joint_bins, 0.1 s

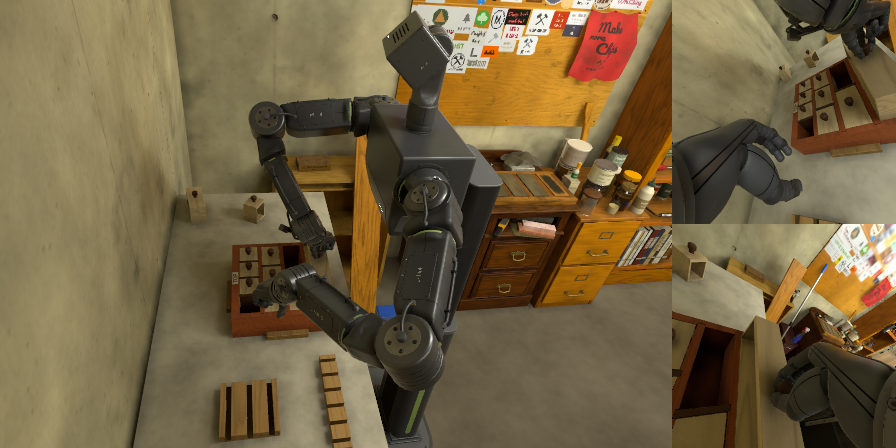R joints 89 6 -133 118 101 -74 -129, 241 -98 165, 0 -1 -100, -60 -80 1, 6, tips 13 30 103, 19 48 104, 4 50 105, -9 36 47, -18 35 43. L joints 57 69 -85 129 60 -41 7, 384 159 229, 0 0 -100, -53 85 -1, 30, tips 12 -18 104, 20 -60 105, 5 -61 105, -9 -34 56, -18 -33 50. Torso joints 940. Base. Camera 431 903 1068, -18 -77 -61, -98 16 9

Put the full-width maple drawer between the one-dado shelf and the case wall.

126 127 126 126 126 129 128 0 128 128 128 128 128 128 128 128 128 128 128 128 128 128 128 128 128 128 128 128 128 128 95 128 128 128 128 128 128 128 128 128 128 128 128 128 128 128 128 128 128 128
